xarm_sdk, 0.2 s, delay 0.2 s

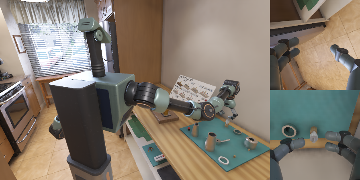R 528 -657 965, 10 -7 -99, 69 72 2, 34, tips 0 -26 130, 12 25 130, -12 26 131. L 458 326 800, 69 13 -72, -71 -8 -70, 60, tips 0 39 145, 12 -38 147, -12 -38 146. Base. Camera -434 -426 1498, 84 40 -37, 42 -91 -5
right.set_servo_cartesian([527.6, -656.9, 964.6, 179.1, 6.8, 136.1])
right.set_gripper_position(232)
right.move_thumb(0.0, -26.2, 130.0)
right.move_index(11.5, 25.0, 130.4)
right.move_middle(-11.5, 25.6, 131.1)
left.set_servo_cartesian([458.2, 326.3, 800.3, -135.7, 2.0, -81.6])
left.set_gripper_position(406)
left.move_thumb(0.0, 39.1, 145.3)
left.move_index(11.5, -38.0, 146.8)
left.move_middle(-11.5, -38.4, 146.4)
base.move(0.0, 0.0, 0.0)

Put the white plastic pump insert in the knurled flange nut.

right.set_servo_cartesian([544.9, -682.3, 943.6, 179.8, 7.2, 136.5])
right.set_gripper_position(231)
right.move_thumb(0.0, -26.2, 130.1)
right.move_index(11.5, 24.7, 130.3)
right.move_middle(-11.5, 25.5, 131.2)
left.set_servo_cartesian([458.4, 326.4, 800.1, -135.8, 1.9, -81.6])
left.move_thumb(0.0, 39.4, 145.3)
left.move_index(11.5, -38.3, 146.7)
left.move_middle(-11.5, -38.3, 146.4)
